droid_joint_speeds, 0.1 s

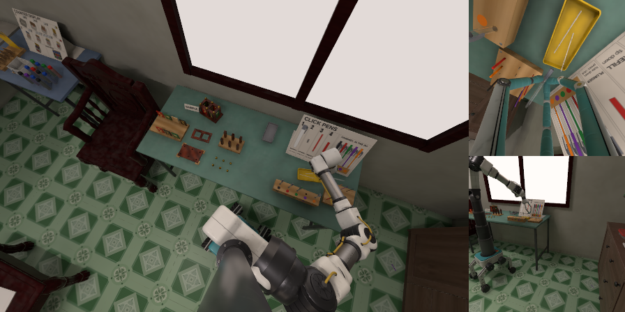R joints 49 26 -77 82 38 -87 35, 623 -189 860, 17 -27 -95, 92 38 6, 4, tips 0 -15 199, 3 3 200, -6 3 200. Torso joints 540. Base. Head 39 69. Camera 19 30 2039, 28 23 -93, 63 -78 0

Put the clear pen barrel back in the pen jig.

[-0.04, 0.44, 0.50, 0.75, 0.31, -0.04, 0.17, 1.00, 0.000, 0.000, 0.000, 0.000, 0.000, 0.000, 0.000, 0.000, 0.000, 0.000, 0.000, 0.000, 0.00, 0.00, 0.00]
